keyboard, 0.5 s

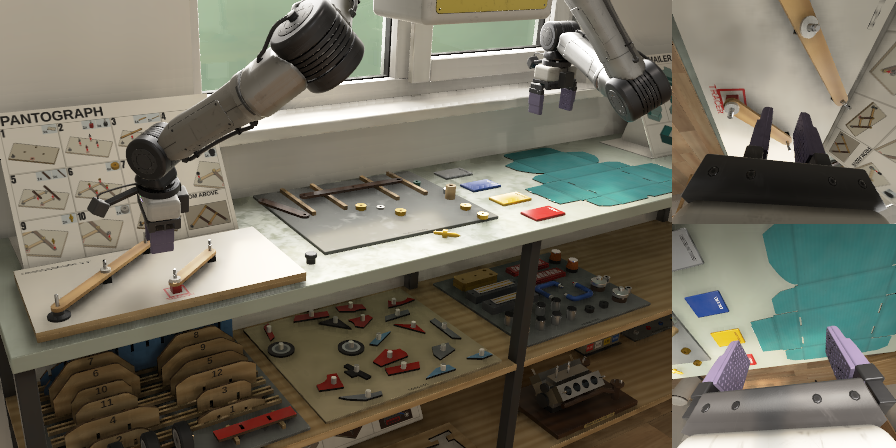R 548 410 1808, 0 100 0, 87 0 50, 94. L -292 505 1150, -9 97 22, -40 -24 88, 28. Base. Camera 600, 1 38 93, 100 -2 0

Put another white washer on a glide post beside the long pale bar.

L> a10 r29 w90 i21 e3 j20
